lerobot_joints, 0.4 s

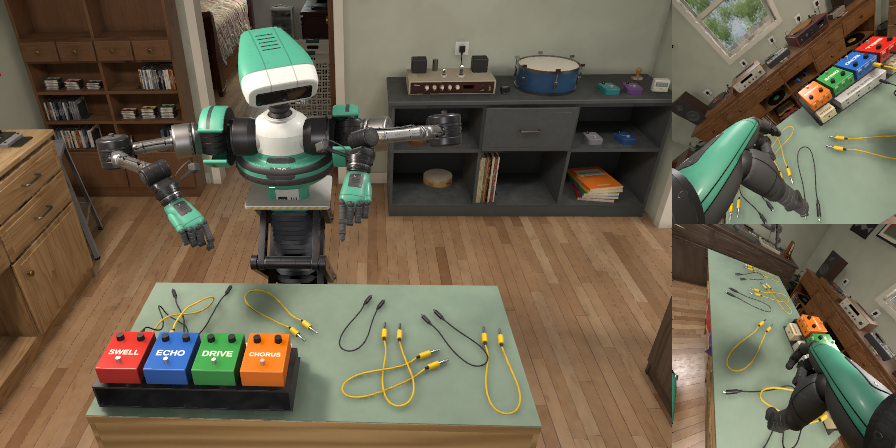R joints 96 72 -80 118 100 -60 -2, 453 -169 186, -4 8 -100, 66 75 3, 41, tips 16 6 122, 16 81 114, 7 43 74, -10 40 66, -21 39 60. L joints 130 73 -103 123 81 -68 51, 479 217 265, 8 -10 -99, -99 8 -9, 72, tips 15 12 123, 15 -106 123, 6 -44 74, -10 -40 66, -21 -39 60. Torso joints 262. Base. Camera 1640 275 992, -85 -6 -53, -5 100 -3
{"right_j1.pos": 95.5, "right_j2.pos": 71.6, "right_j3.pos": -80.0, "right_j4.pos": 118.1, "right_j5.pos": 100.3, "right_j6.pos": -59.8, "right_j7.pos": -1.5, "right_grip.pos": 43, "right_thumb_x.pos": 15.6, "right_thumb_y.pos": 6.4, "right_thumb_z.pos": 122.2, "right_index_x.pos": 15.6, "right_index_y.pos": 81.2, "right_index_z.pos": 114.3, "right_middle_x.pos": 6.6, "right_middle_y.pos": 43.2, "right_middle_z.pos": 74.1, "right_ring_x.pos": -10.1, "right_ring_y.pos": 40.0, "right_ring_z.pos": 66.0, "right_little_x.pos": -21.1, "right_little_y.pos": 38.7, "right_little_z.pos": 59.6, "left_j1.pos": 129.5, "left_j2.pos": 72.9, "left_j3.pos": -103.0, "left_j4.pos": 123.4, "left_j5.pos": 80.8, "left_j6.pos": -68.2, "left_j7.pos": 50.7, "left_grip.pos": 75, "left_thumb_x.pos": 15.0, "left_thumb_y.pos": 12.2, "left_thumb_z.pos": 123.0, "left_index_x.pos": 15.1, "left_index_y.pos": -105.7, "left_index_z.pos": 123.4, "left_middle_x.pos": 6.4, "left_middle_y.pos": -43.5, "left_middle_z.pos": 74.2, "left_ring_x.pos": -9.7, "left_ring_y.pos": -40.2, "left_ring_z.pos": 65.9, "left_little_x.pos": -21.4, "left_little_y.pos": -38.9, "left_little_z.pos": 59.6, "t1.pos": 262.1, "forward.pos": 0.0, "left.pos": 0.0, "turn_left.pos": 0.0}

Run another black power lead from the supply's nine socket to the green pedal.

{"right_j1.pos": 88.8, "right_j2.pos": 65.3, "right_j3.pos": -84.3, "right_j4.pos": 112.8, "right_j5.pos": 109.7, "right_j6.pos": -59.2, "right_j7.pos": -30.9, "right_grip.pos": 18, "right_thumb_x.pos": 17.3, "right_thumb_y.pos": 24.8, "right_thumb_z.pos": 106.3, "right_index_x.pos": 17.4, "right_index_y.pos": 68.7, "right_index_z.pos": 107.2, "right_middle_x.pos": 6.6, "right_middle_y.pos": 43.2, "right_middle_z.pos": 74.2, "right_ring_x.pos": -10.2, "right_ring_y.pos": 39.9, "right_ring_z.pos": 65.8, "right_little_x.pos": -20.8, "right_little_y.pos": 38.6, "right_little_z.pos": 59.7, "left_j1.pos": 129.5, "left_j2.pos": 72.9, "left_j3.pos": -103.0, "left_j4.pos": 123.4, "left_j5.pos": 80.9, "left_j6.pos": -68.2, "left_j7.pos": 50.7, "left_grip.pos": 75, "left_thumb_x.pos": 15.4, "left_thumb_y.pos": 11.8, "left_thumb_z.pos": 122.8, "left_index_x.pos": 15.0, "left_index_y.pos": -105.2, "left_index_z.pos": 123.4, "left_middle_x.pos": 6.4, "left_middle_y.pos": -43.5, "left_middle_z.pos": 74.3, "left_ring_x.pos": -9.8, "left_ring_y.pos": -40.2, "left_ring_z.pos": 65.7, "left_little_x.pos": -21.0, "left_little_y.pos": -39.2, "left_little_z.pos": 59.7, "t1.pos": 262.0, "forward.pos": 0.0, "left.pos": 0.0, "turn_left.pos": 0.0}
